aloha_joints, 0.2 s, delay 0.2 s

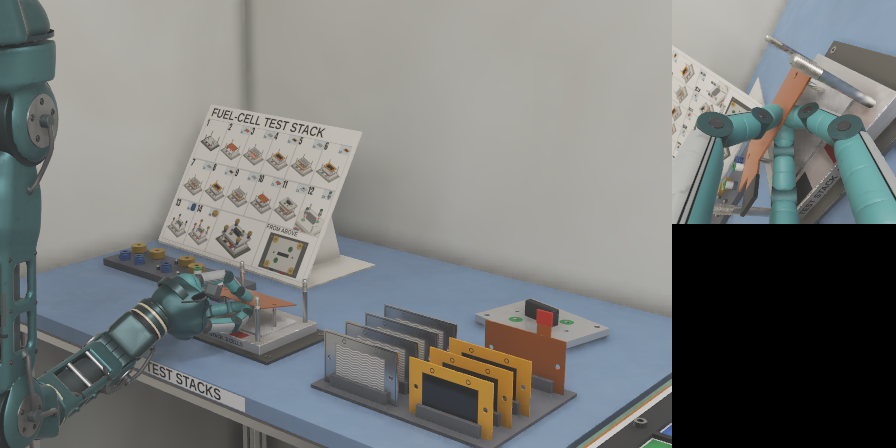R joints -42 -15 104 42 43 130, 467 184 59, 96 19 -19, -18 -5 -98, 0, tips 0 -9 151, 5 3 151, -5 3 152. Torso joints 635. Base. Camera -216 -1256 641, 49 83 -27, 86 -51 0
[-0.738, -0.267, 1.812, 0.725, 0.742, 2.267, 0.00, 0.000, -0.009, 0.151, 0.005, 0.003, 0.151, -0.005, 0.003, 0.152, 0.635, 0.000, 0.000, 0.000]

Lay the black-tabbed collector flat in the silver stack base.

[-0.738, -0.262, 1.753, 0.694, 0.775, 2.315, 0.25, 0.000, 0.017, 0.133, -0.026, -0.015, 0.121, 0.029, -0.016, 0.119, 0.635, 0.000, 0.000, 0.000]
